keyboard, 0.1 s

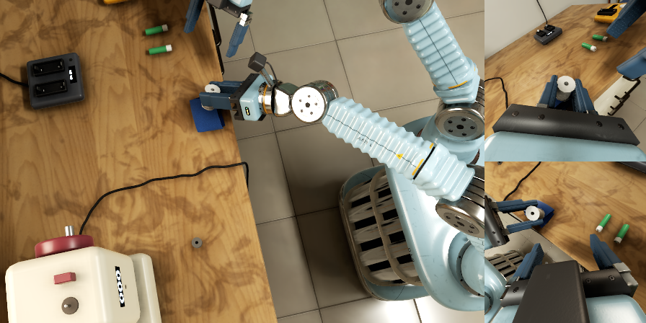R -70 854 501, -36 75 -56, -84 0 54, 94. L -69 874 386, -88 41 25, 44 45 78, 31. Camera 920, -1 96 27, 100 1 0

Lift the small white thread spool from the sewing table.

L> a1 s1 i1 l1 x3
